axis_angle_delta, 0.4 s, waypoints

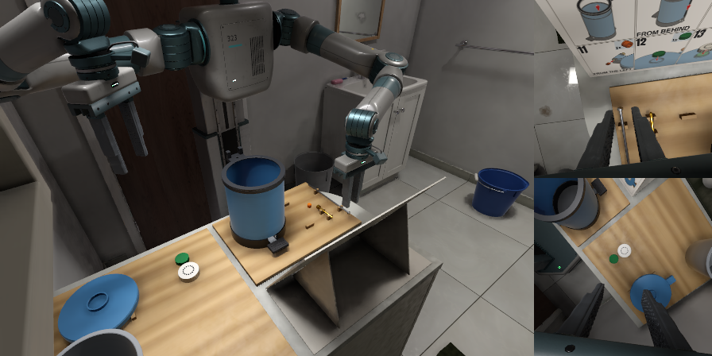R 392 -522 375, -1 0 -100, 58 -81 -1, 60. L 594 3 84, 0 0 -100, -13 -99 0, 28. Base. Camera 968 -635 655, -64 53 -56, 66 75 -5

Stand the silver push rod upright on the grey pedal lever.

right position: 0.0 0.0 0.0; gripper: 6.1
left position: 0.3 0.5 -4.9; rotation: 0.43 0.90 0.07 0.2
base: 0.0 0.0 0.0
